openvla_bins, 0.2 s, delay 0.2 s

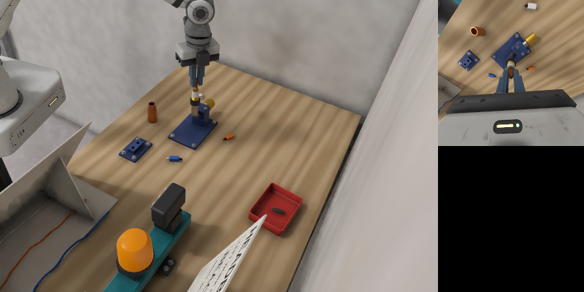R -65 -186 1116, -8 71 70, 89 -26 37, 10. Base. Camera 852, 8 -71 -70

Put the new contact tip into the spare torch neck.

127 127 129 122 192 192 1 128 128 128
